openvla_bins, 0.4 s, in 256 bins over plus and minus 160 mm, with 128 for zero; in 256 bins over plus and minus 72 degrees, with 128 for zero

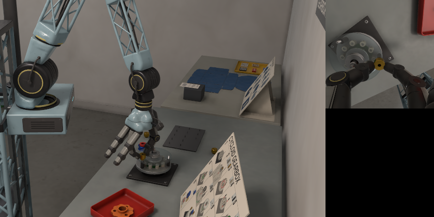R -77 160 1437, -6 93 37, -78 19 -60, 17, tips 0 -22 175, 30 125 156, 0 18 177, -30 125 157. Camera 792, 5 -93 -37

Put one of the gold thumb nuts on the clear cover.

129 128 129 124 199 156 3 128 128 128 128 128 128 128 128 128 128 128 128
